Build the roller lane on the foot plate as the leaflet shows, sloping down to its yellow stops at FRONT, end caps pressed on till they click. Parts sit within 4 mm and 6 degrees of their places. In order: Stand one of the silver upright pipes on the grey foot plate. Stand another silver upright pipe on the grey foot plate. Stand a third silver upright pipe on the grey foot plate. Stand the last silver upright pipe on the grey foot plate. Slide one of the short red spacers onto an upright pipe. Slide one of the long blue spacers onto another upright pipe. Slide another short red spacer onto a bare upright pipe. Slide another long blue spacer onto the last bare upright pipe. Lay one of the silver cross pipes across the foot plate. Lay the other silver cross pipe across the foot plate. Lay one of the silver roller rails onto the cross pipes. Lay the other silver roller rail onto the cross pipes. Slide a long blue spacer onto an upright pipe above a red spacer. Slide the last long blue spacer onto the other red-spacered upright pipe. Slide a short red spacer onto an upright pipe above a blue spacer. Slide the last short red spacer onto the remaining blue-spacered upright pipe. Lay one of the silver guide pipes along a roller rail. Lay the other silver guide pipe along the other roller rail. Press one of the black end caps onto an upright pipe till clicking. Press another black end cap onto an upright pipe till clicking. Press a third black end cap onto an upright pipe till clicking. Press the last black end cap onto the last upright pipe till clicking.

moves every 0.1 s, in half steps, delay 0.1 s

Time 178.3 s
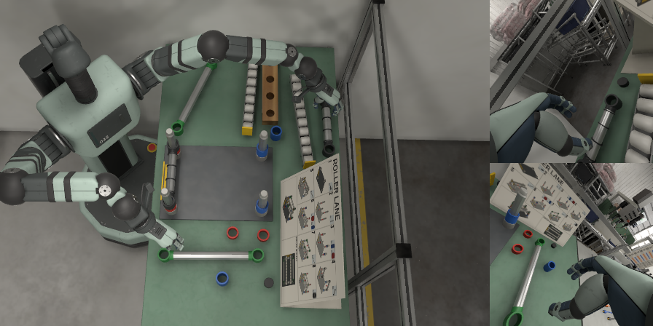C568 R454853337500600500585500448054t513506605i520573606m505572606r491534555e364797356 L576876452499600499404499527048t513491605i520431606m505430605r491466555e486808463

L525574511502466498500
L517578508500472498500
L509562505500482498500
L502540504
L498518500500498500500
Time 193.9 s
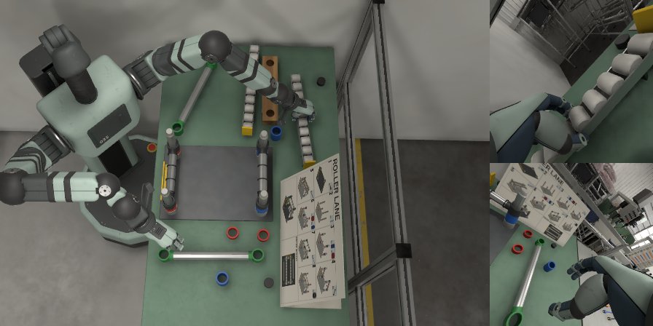C568 R454853337500600500585500448054t513506605i520573606m505572606r491534555e364797356 L559904457500600499400500491031t513483604i520440605m505440605r492466553e484806465

L496458498500504500500r500500498
L496438496500510500500r500500498
L494418497500520500500
L490406499500528500500t502474492m500513495r500499498
L488400499500534500500
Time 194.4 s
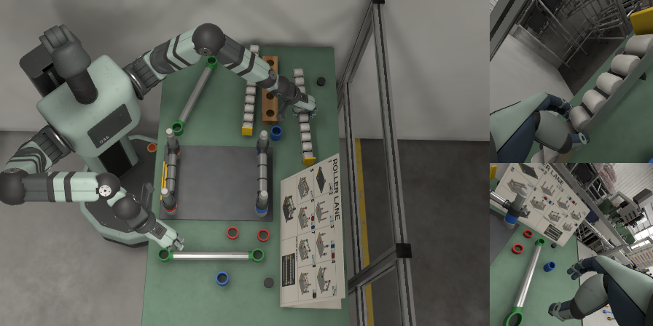C568 R454853337500600500585500448054t513506605i520573606m505572606r491534555e363797356 L558889456499600499400499502030t513483605i519440606m505441606r492466550e476797470

L487400495500536500500
L484400488500536500500r500499498
L479402478500536500500
L470408471500538500500
L464412464500538500500
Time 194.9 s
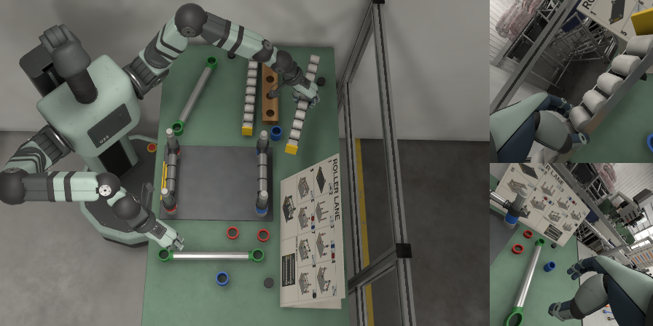C568 R454853337500600500585500448054t513506605i520573606m505572606r491534555e364797356 L555864453499600500406499535030t513483605i519440606m505441606r492464547e465789478

L455420457500536500500
L448430450500536500500e466484488
L441448443500536500500e468484468
L436464435500536500500e471488457
L431478432498536500500e472492453
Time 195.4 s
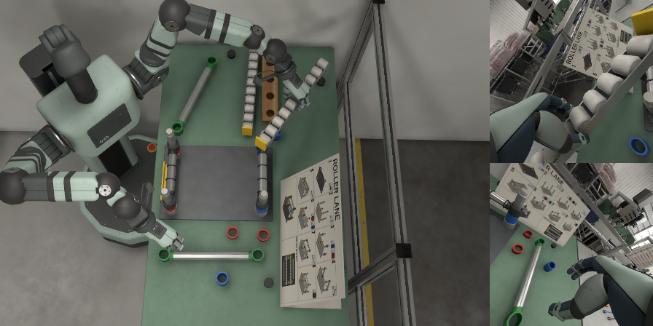C568 R454853337500600500585500448054t513506605i520573606m505572606r491534555e364797356 L542846440500600500424500565030t513483605i519440606m505441606r492464547e455785474

L427488432498536500500e474496451
L427494432500536500500e478500446
L427498432500536500500e481504446
L430500434498536502500e485502461
L434502439498532502500
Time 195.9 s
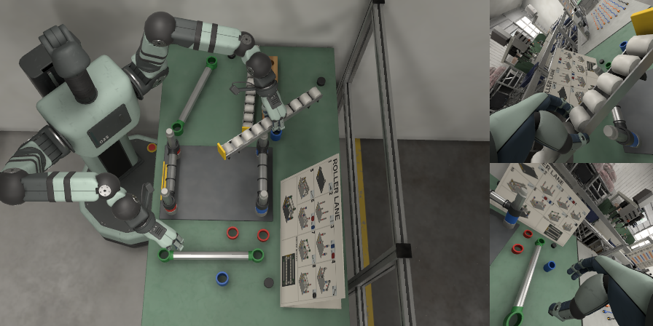C568 R454853337500600500585500448054t513506605i520573606m505572606r491534555e364797356 L523844421500600500450500587030t513483605i519440606m505441606r492464547e448784461

L444506448500526500500
L455510459500518500500
L471514473
L484512488498504500500
L494506497
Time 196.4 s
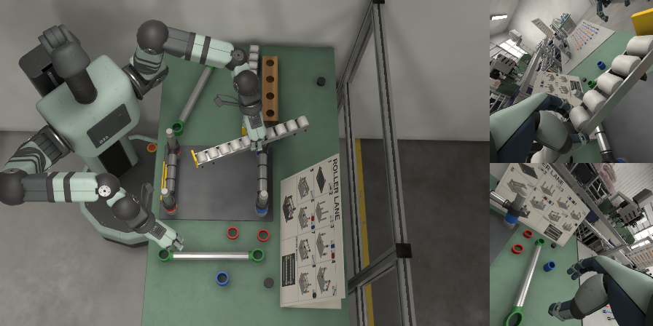C568 R454853337500600500585500448054t513506605i520573606m505572606r491534555e364797356 L511848409499600500466499594030t513483605i519440606m505441606r492464547e445784457

hold
hold
hold
hold
hold
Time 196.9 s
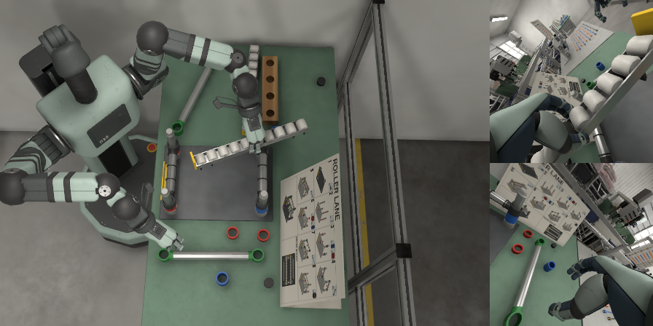C568 R454853337500600500585500448054t513506605i520573606m505572606r491534555e364797356 L511848409499600500467500594030t513483605i519440606m505441606r492464547e445784457

hold
L498496504
hold
hold
hold
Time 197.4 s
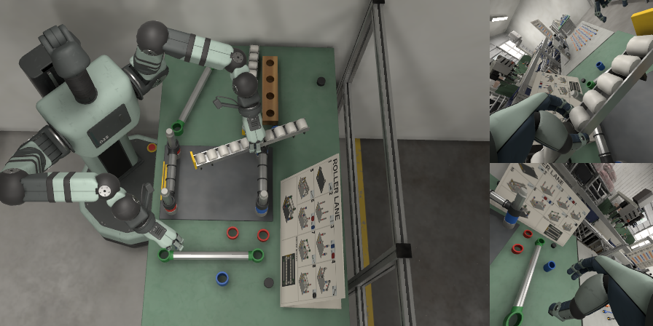C568 R454853337500600500585500448054t513506605i520573606m505572606r491534555e364797356 L511848409499600500467500594030t513483605i519440606m505441606r492464547e445784457

B500498503
B501491513
B503480528
L494496497t501474492i499513496 B506470542
B507463553
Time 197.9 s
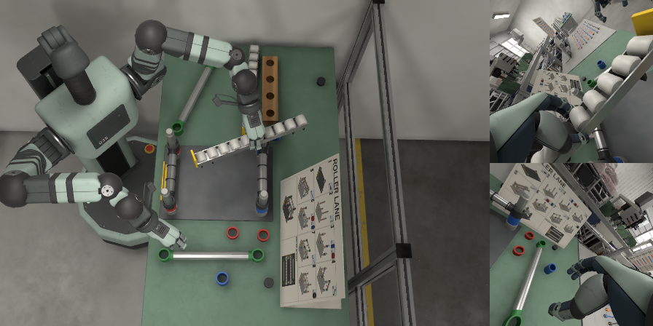C568 R458853338500600500588500453054t513506605i520573606m505572606r491534555e366797349 L511849413499600499461500592030t513483605i519440606m505441606r492464547e439784456

B508456562
B509452569
B511450573
B511450572
B510452569
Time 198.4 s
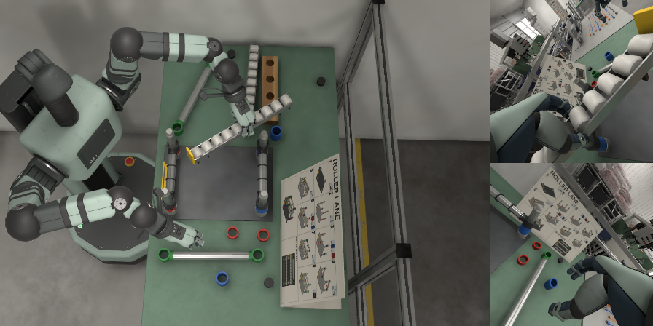C568 R470853338500600500597500476054t513506605i520573606m505572606r491534555e380797327 L503848424500600500440500580030t512483604i520441605m505441606r492464547e423784448

B508457562
B507463553
B505471542
L499498506 B503480529
B502491514
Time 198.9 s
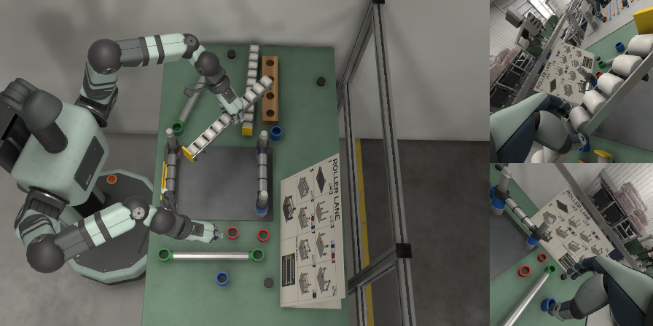C568 R480853340500600500600500496054t513506605i520573606m505572606r491534555e392797314 L495848431500600500425500566030t512483604i520441605m505441606r492464547e413784441

hold
hold
hold
hold
hold
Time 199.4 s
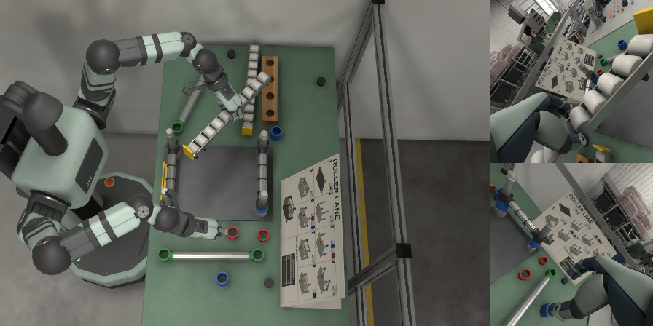C568 R481853342500600500600500498054t513506605i520573606m505572606r491534555e393797313 L494849433500600499424500565030t512483604i520441605m505441606r492464547e413784441

hold
hold
hold
L496488500
L496476500500504500500
